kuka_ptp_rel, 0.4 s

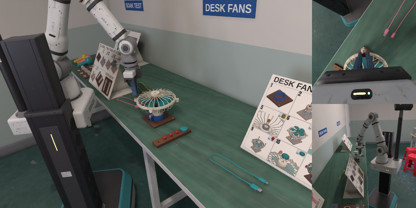R joints 102 16 132 0 32 3, -20 -368 151, 0 0 -100, 96 -26 0, 11. Torso joints 523. Base. Camera -1034 -479 603, 89 2 -46, -4 -99 -11

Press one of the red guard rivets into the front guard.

PTP_REL {A1 0.10, A2 0.78, A3 0.38, A4 0.01, A5 -1.18, A6 -0.10}
GRIP(0.0)
